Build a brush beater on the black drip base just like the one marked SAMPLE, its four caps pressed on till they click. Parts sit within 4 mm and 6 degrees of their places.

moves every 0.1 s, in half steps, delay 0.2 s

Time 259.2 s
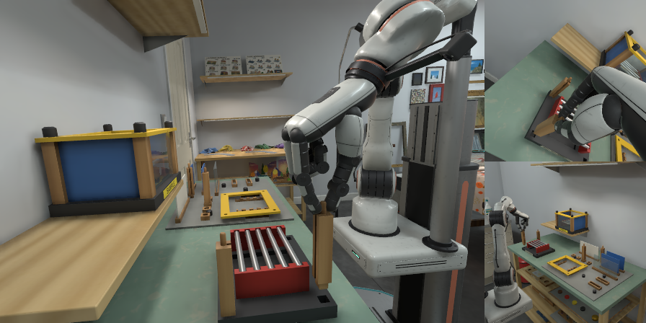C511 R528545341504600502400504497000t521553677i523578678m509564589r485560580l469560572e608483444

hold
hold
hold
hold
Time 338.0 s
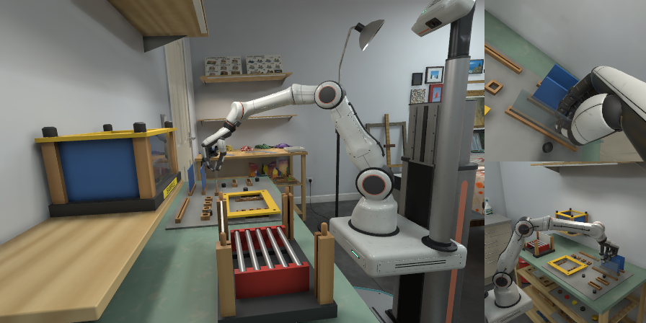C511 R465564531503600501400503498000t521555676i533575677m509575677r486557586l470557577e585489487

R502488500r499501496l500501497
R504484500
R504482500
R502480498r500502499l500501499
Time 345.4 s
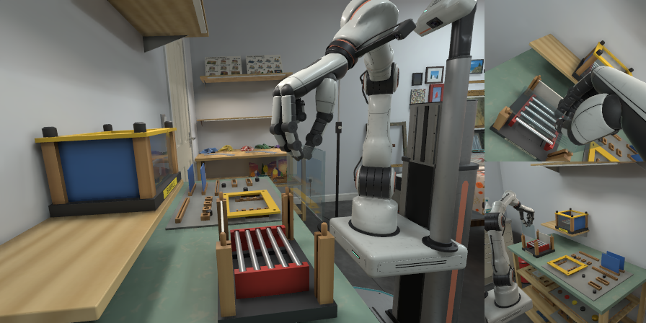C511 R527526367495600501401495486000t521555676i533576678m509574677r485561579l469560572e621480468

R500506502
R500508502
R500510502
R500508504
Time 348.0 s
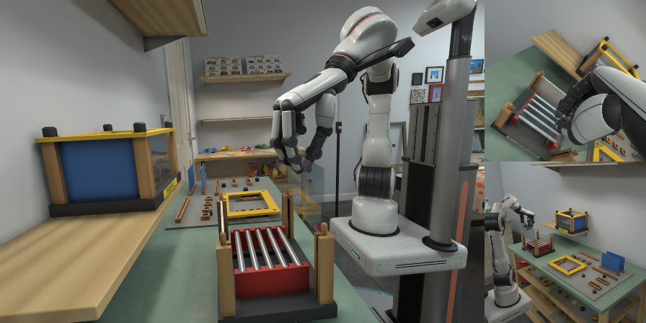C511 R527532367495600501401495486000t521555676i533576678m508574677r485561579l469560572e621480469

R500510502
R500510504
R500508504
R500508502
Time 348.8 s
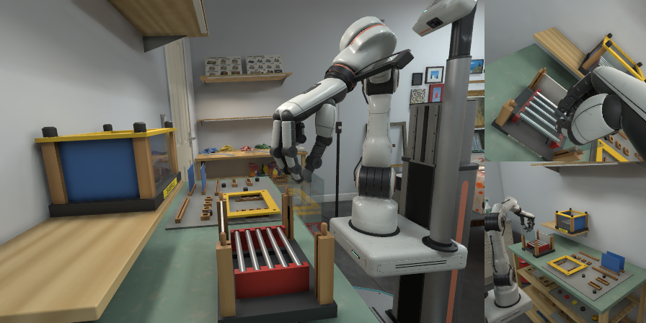C511 R527537367495600501401495486000t521555676i533576678m508574677r485561579l469560572e622480469

R500508504
R502508502
R502510502
R500510502
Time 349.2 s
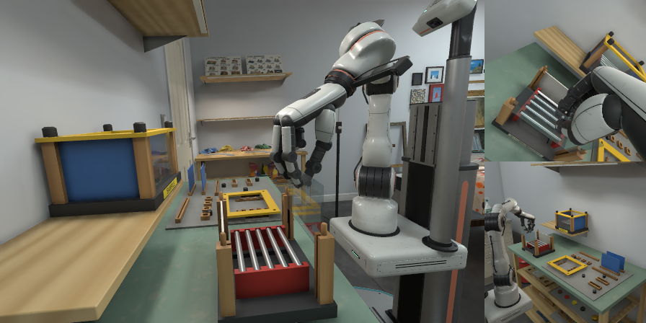C511 R527540367495600501401495486000t521555676i533576678m508574677r485561579l469560572e622480469

R500508502
R500508502
R500510502t499515495m500490495
R500510504
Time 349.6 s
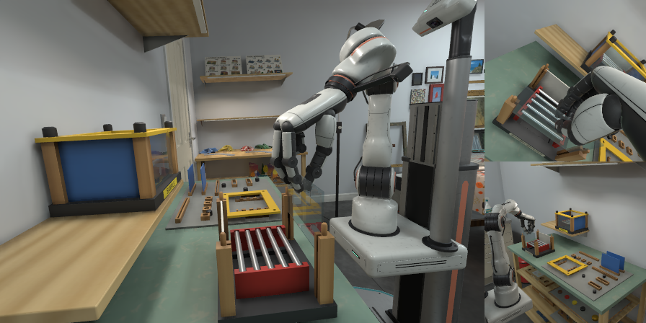C511 R527542367495600501401495486000t521555676i533576678m508574677r485561579l469560572e622480469

R500510504
R500508502
R500508502
R500508502
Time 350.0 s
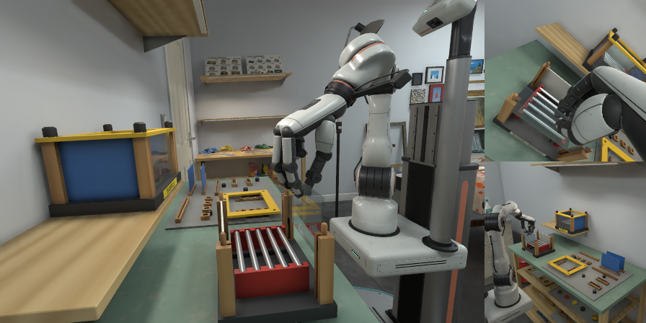C511 R527545367495600501401495486000t521555676i533576678m509574677r485561579l469560572e622480469

R500510502
R502510502
R502510502
R500508504
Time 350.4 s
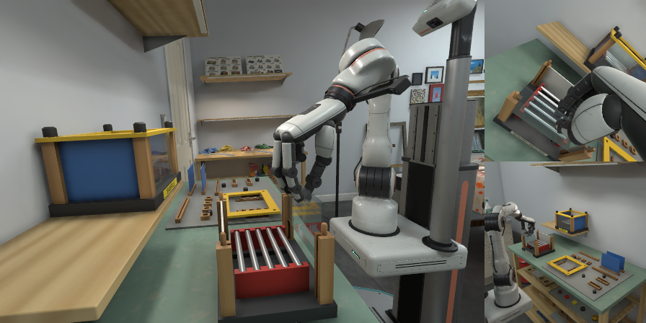C511 R527547367495600501401495486000t521555676i533576678m509574677r485561579l469560572e622480469

R500508504
R500508502
R502510502
R502510502
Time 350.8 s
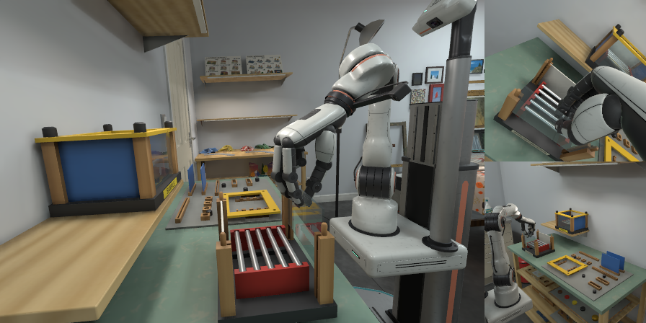C511 R527549367495600501401495486000t521555676i533576678m509574677r485561579l469560572e622480469

R500508502
R500508502
R500510502
R500510502
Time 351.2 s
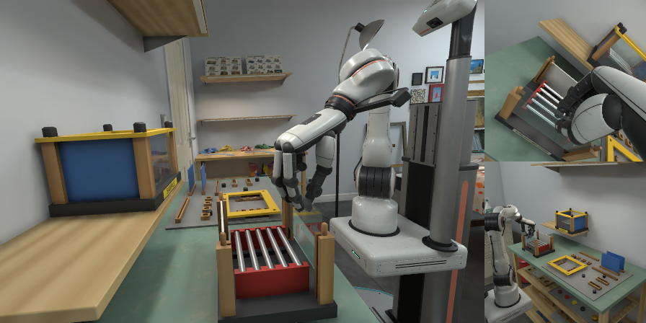C511 R527552367495600501401495486000t521555676i533576678m509574677r485561579l469560572e622480469

R500510504
R500508504
R500508504
R500508502
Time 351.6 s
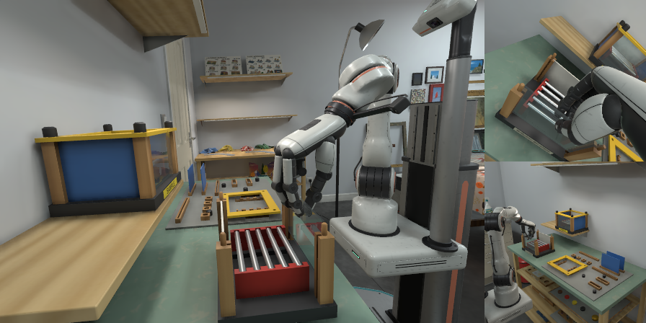C511 R527555367495600501401495486000t521555676i533576678m509574677r485561579l469560572e621480469

R500510502
R500510502
R500510504
R502508504
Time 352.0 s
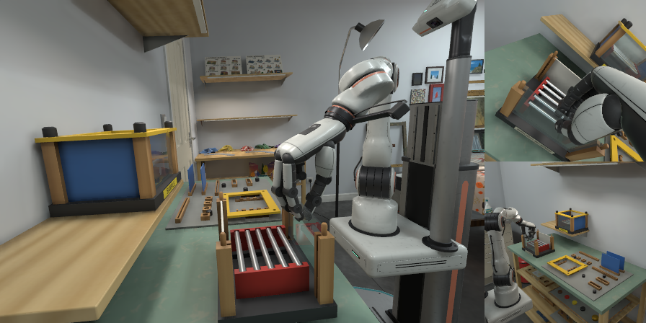C511 R527557367495600501401495486000t521555676i533576678m509574677r485561579l469560572e621480468

R502506502
R500504502
hold
R500500502
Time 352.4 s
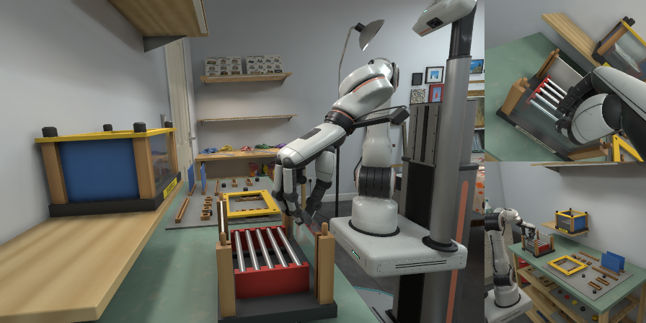C511 R527559367495600501401495486000t521555676i533576678m509574677r485561579l469560572e621480468

R500500502
R500502502
Ri499495498m499490494
hold
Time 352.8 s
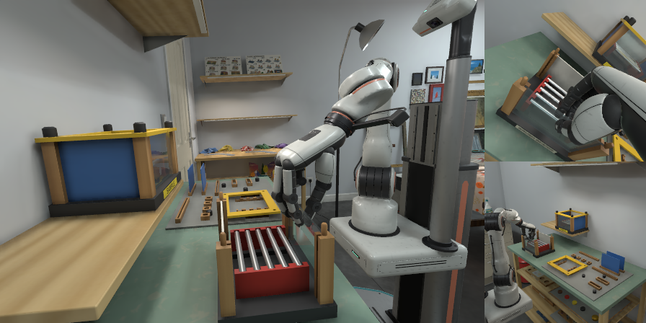C511 R527560367495600501401495486000t521555676i533576678m509574677r485561579l469560572e621480468

hold
Rt499509497i500497499m499494497
Rt500501500i500499500m500499500
Rt500499500i500501500m500501500
Rt500499500i499502500m500501500
Rt500498500i500502500m500502500
Rt500498500i500503500m500502500
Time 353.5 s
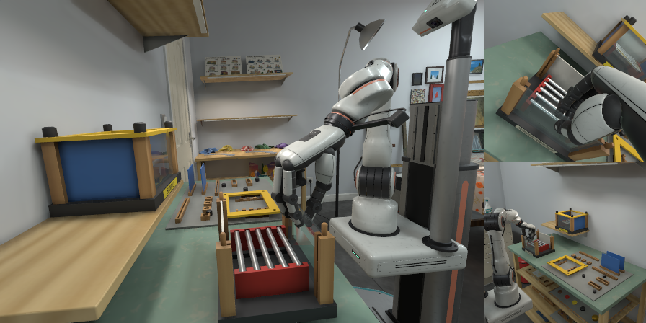C511 R527560367495600501401495486001t522553676i534577678m509575678r485561579l469560572e621480468

Rt500492500i500508500m500511500r500499502l500499502
Ri500509500m500512500r500497508l501497507
Rr500498505l501498505
Rr501496506l501498506
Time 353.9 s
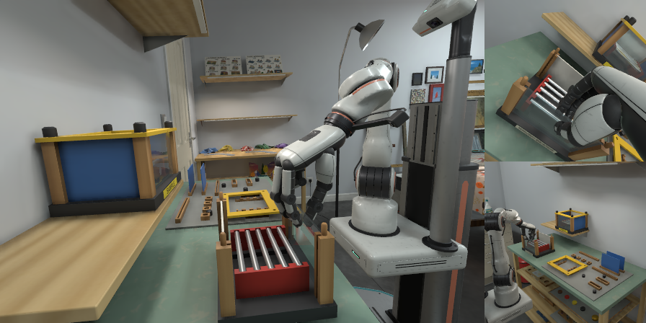C511 R527560367495600501401495486014t521548676i533584678m509583677r485560581l469559574e621480468

Rr501497505l500500504
Rl500500502
Rr500500503l500500502
hold
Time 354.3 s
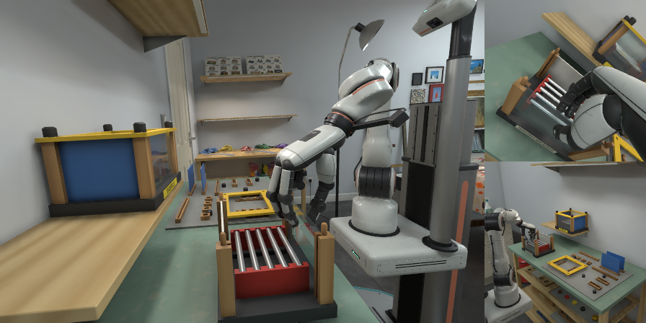C511 R527560367495600501401495486022t521544676i533588678m509589678r486556590l469557581e621480468

Rr499501502l500500502
Rr499501502l501499502
hold
R500492502
R500476502
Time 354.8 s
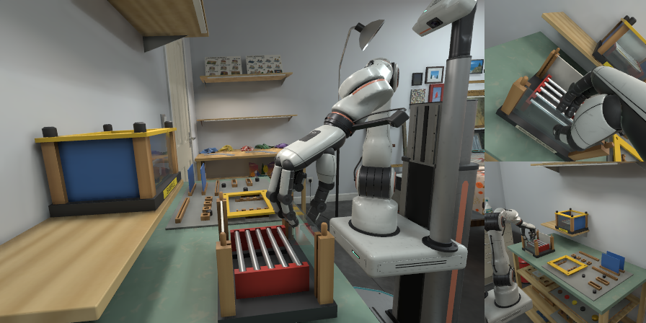C511 R527560367495600501401495486022t521544676i533588678m509589678r486557593l470556584e621480468

R500454504
R497434510
R490430525
R479438548
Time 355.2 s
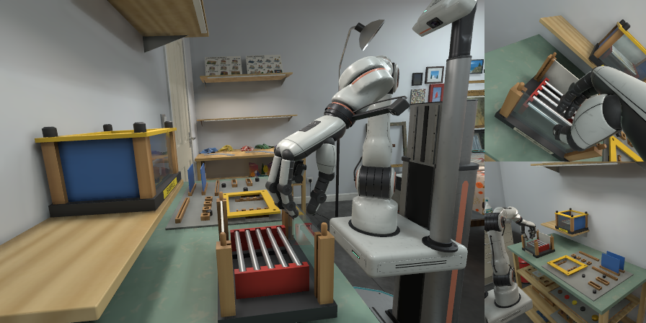C511 R527551368495600501401495486023t521544676i533588678m509589678r486557594l470556584e622480470

R469454568
R460472583500502498500
R457486589500504498500
R459492589500504498500
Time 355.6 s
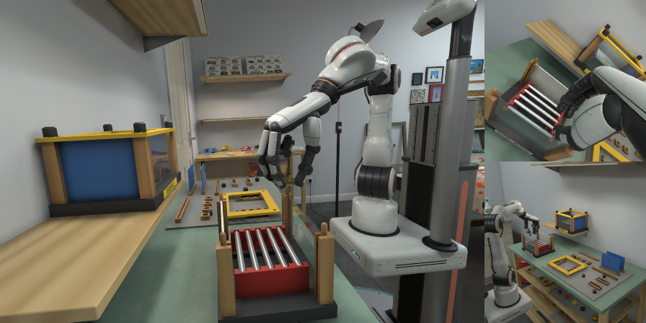C511 R521541382496600500401496487023t521544676i533588678m509589678r486557594l470556584e627480474

R459494589502506498500
R459496591502506498500
R459496591502504498500
R459496589502504498500
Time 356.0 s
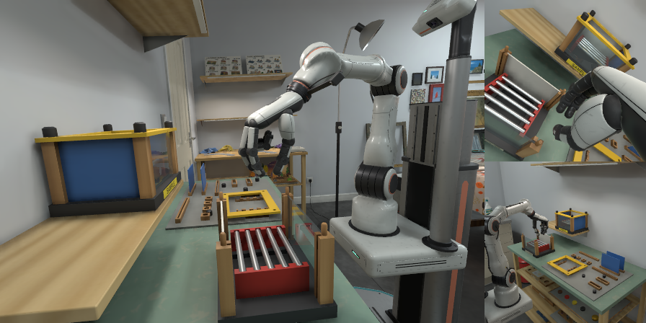C511 R511540401498600500401498490023t521544676i533588678m509589678r486557594l470556584e632481474

R457498589
R457500591502504500500
R457500591
R455502590502504500500
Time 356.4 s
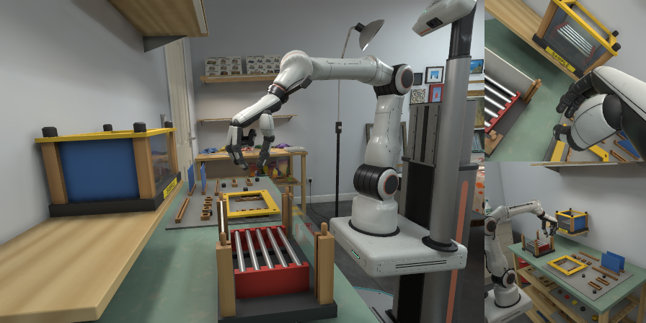C511 R502539420500600500400500492023t521544676i533588678m509589678r486557594l470556584e633481470

R456502587
R454504588502504500500
R455504590
R454506588502504500500
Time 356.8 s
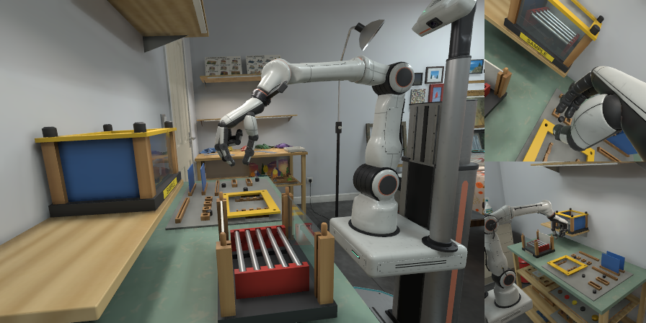C511 R493540437501600500400501493023t521544676i533588678m509589678r486557594l470556584e630480467

R454504586
R454504586502502500500
R456504585
R455506590502502500500
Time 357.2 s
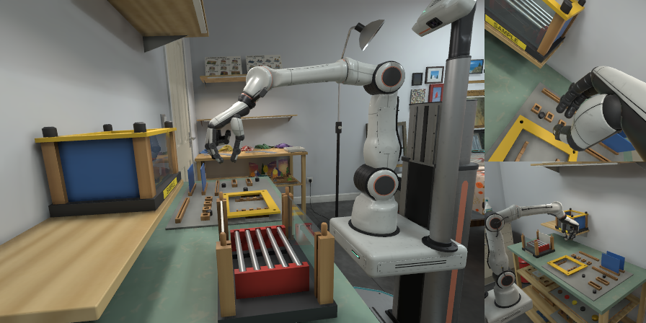C511 R483541456502600500400502495023t521544676i533588678m509589678r486557594l470556584e621480465

R457508589
R457508589500504502500
R459506589
R463506589
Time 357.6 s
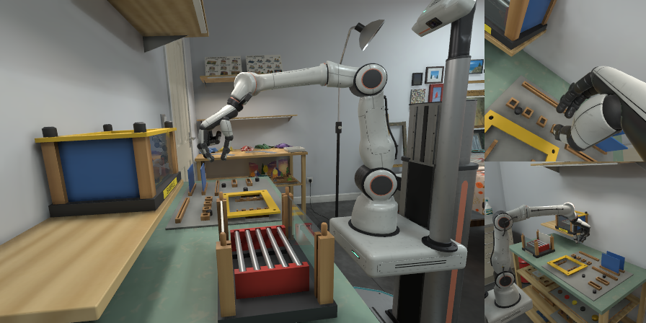C511 R472543478503600500400503496023t521544676i533588678m509589678r486557594l470556584e605481468

R465508591
R465508591
R465510591
R467510591
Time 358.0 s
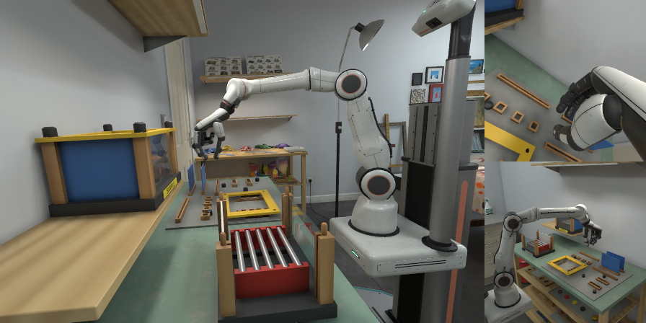C511 R463545498503600500400503497023t521544676i533588678m509589678r486557594l470556584e593484474

R469514591
R470516588
R474520584
R479522572
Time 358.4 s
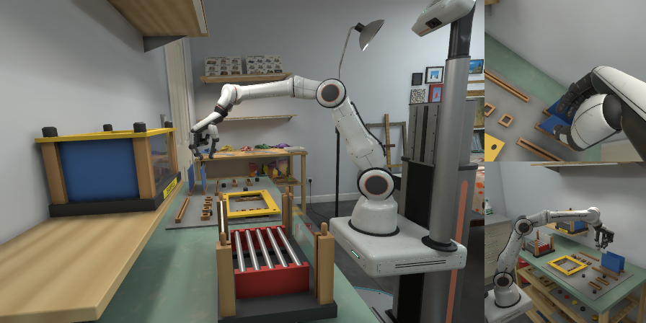C511 R456548517503600500400503497023t521544676i533588678m509589678r486557594l470556584e581490484

R486524553
R492524531
R497518516
R500508504
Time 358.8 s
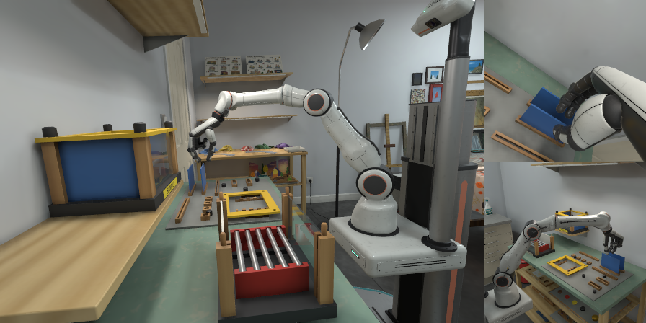C511 R452553530503600500400503497023t521544676i533588678m509589678r486557594l470556584e574496491

R502500500502500500500
hold
hold
hold
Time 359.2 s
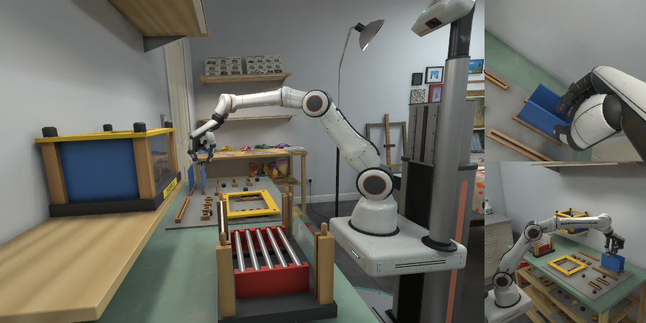C511 R452555531503600501400503497023t521544676i533588678m509589678r486557594l470556584e574496491

hold
hold
R502496496
R504496494
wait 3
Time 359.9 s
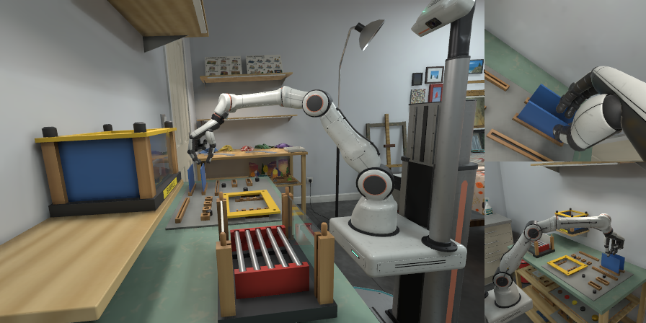C511 R452555530503600501400503497023t521544676i533588678m509589678r486557594l470556584e574496491

R500498500
R500500500
R500504498
R498506496
R496508496
